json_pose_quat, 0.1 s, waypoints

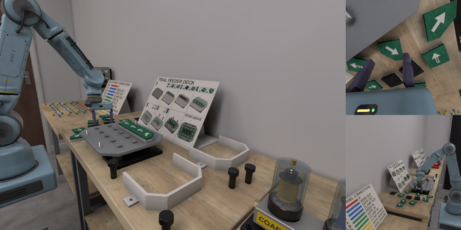R 380 -9 65, -8 -17 -98, -94 34 2, 63. Base. Camera 115 -850 315, 64 72 -26, 75 -66 2
{"arm": {"position": [0.380, -0.009, 0.065], "rotation": [0.083, 0.571, -0.816, 0.048], "gripper": 0.063}, "base": [0.000, 0.000, 0.000]}

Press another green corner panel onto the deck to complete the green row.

{"arm": {"position": [0.378, -0.019, 0.048], "rotation": [0.082, 0.566, -0.819, 0.049]}}
